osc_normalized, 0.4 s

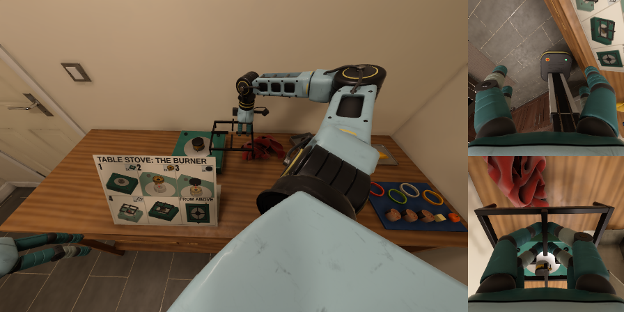R 396 -513 197, 2 2 -100, -58 82 1, 1, tips 19 -10 130, 19 7 130, -19 7 131, -19 -10 131. L 386 142 318, 0 0 -100, 0 -100 0, 112, tips 19 66 131, 19 -66 131, -19 -66 131, -19 66 131. Base. Head -52 50. Camera 102 -63 672, 39 -51 -77, -79 -62 0

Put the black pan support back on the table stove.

[0.293, 0.153, -0.001, 0.000, 0.000, 0.000, 1.00, 0.000, 0.000, 0.000, 0.000, 0.000, 0.000, 0.000, 0.000, 0.000, 0.000, 0.000, 0.000, 0.000, 0.000, 0.000, 0.000, 0.000, 0.000, -1.00, 0.000, 0.000, 0.000, 0.000, 0.000, 0.000, 0.000, 0.000, 0.000, 0.000, 0.000, 0.000, 0.000, 0.000, 0.000, 0.000, 0.000]
